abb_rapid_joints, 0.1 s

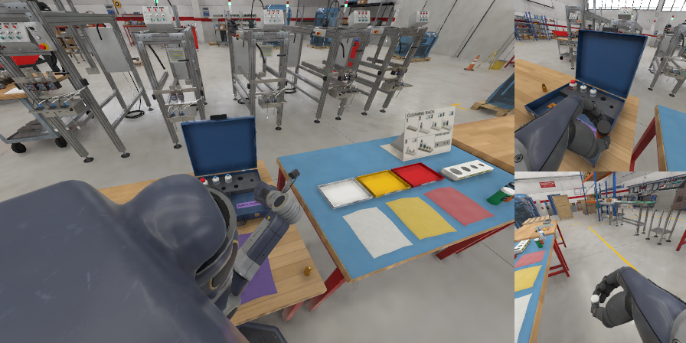R joints 36 -17 -31 133 -17 -65 64, 428 -233 191, 58 33 -74, 50 -87 0, 10, tips 16 33 124, 24 59 125, 7 57 126, -10 43 56, -22 42 50. L joints 25 1 -18 115 -49 -85 108, 420 411 168, 60 29 -74, 37 -93 -7, 22, tips 15 -29 124, 24 -66 125, 6 -66 125, -10 -43 56, -22 -42 51. Torso joints 636. Base. Head 52 42. Camera 83 66 704, 46 59 -67, 79 -61 0
T_ROB_R: MoveAbsJ [35.6,-16.7,-30.7,133.4,-16.7,-65.0,64.0], vmax, fine, tool0;
T_ROB_R: g_MoveTo 9.6;
T_ROB_R: Set_thumb [15.8,33.5,124.1];
T_ROB_R: Set_index [23.8,59.2,125.2];
T_ROB_R: Set_middle [6.6,56.9,125.6];
T_ROB_R: Set_ring [-9.7,42.8,55.9];
T_ROB_R: Set_little [-21.9,41.9,50.5];
T_ROB_L: MoveAbsJ [24.9,1.1,-17.9,114.8,-48.9,-85.5,108.2], vmax, fine, tool0;
T_ROB_L: g_MoveTo 22.4;
T_ROB_L: Set_thumb [15.5,-28.7,124.1];
T_ROB_L: Set_index [23.9,-66.3,125.4];
T_ROB_L: Set_middle [6.0,-65.8,125.4];
T_ROB_L: Set_ring [-10.0,-43.2,55.8];
T_ROB_L: Set_little [-21.8,-41.7,50.9];
Set_torso [635.7];
Set_base [0.0,0.0,0.0];
Set_head [52.1,42.0];

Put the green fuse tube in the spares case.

T_ROB_R: g_MoveTo 0.0;
T_ROB_R: Set_thumb [18.1,44.8,120.9];
T_ROB_R: Set_index [22.0,49.8,121.5];
T_ROB_R: Set_middle [6.5,55.1,125.0];
T_ROB_R: Set_ring [-9.9,43.0,55.9];
T_ROB_R: Set_little [-21.4,41.5,50.7];
T_ROB_L: MoveAbsJ [25.4,5.8,-16.9,109.5,-50.9,-89.7,112.4], vmax, fine, tool0;
T_ROB_L: g_MoveTo 7.0;
T_ROB_L: Set_thumb [16.7,-41.4,120.5];
T_ROB_L: Set_index [22.4,-58.0,123.1];
T_ROB_L: Set_middle [6.0,-61.6,124.1];
T_ROB_L: Set_ring [-10.1,-43.5,55.6];
T_ROB_L: Set_little [-21.1,-40.8,51.6];
Set_base [0.1,0.0,0.0];
